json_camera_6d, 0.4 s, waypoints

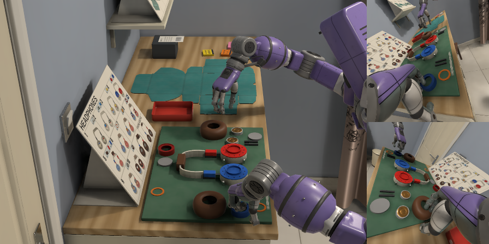R 148 -50 1940, 0 89 46, -69 33 -64, 38, tips 15 20 124, 24 73 125, 6 73 126, -10 41 66. L 169 255 1509, 3 88 48, 42 43 -80, 32, tips 15 -14 108, 16 -79 109, 6 -44 74, -10 -40 66. Base. Camera 988, -3 -87 -48
{"right": {"position": [0.148, -0.050, 1.940], "rotation": [0.722, 0.316, -0.615, -0.691, 0.330, -0.643], "gripper": 0.038, "thumb": [0.015, 0.020, 0.124], "index": [0.024, 0.073, 0.125], "middle": [0.006, 0.073, 0.126], "ring": [-0.010, 0.041, 0.066]}, "left": {"position": [0.169, 0.255, 1.509], "rotation": [0.908, -0.223, 0.355, 0.418, 0.428, -0.801], "gripper": 0.032, "thumb": [0.015, -0.014, 0.108], "index": [0.016, -0.079, 0.109], "middle": [0.006, -0.044, 0.074], "ring": [-0.010, -0.040, 0.066]}, "base": [0.000, 0.000, 0.000]}

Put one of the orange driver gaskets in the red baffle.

{"right": {"position": [0.148, -0.050, 1.940], "rotation": [0.722, 0.316, -0.615, -0.691, 0.330, -0.643], "gripper": 0.037, "thumb": [0.015, 0.020, 0.124], "index": [0.024, 0.072, 0.125], "middle": [0.006, 0.073, 0.126], "ring": [-0.010, 0.041, 0.066]}, "left": {"position": [0.180, 0.249, 1.515], "rotation": [0.908, -0.224, 0.354, 0.418, 0.428, -0.801], "gripper": 0.015, "thumb": [0.017, -0.026, 0.107], "index": [0.018, -0.068, 0.108], "middle": [0.006, -0.044, 0.074], "ring": [-0.010, -0.040, 0.067]}, "base": [0.000, 0.000, 0.000]}
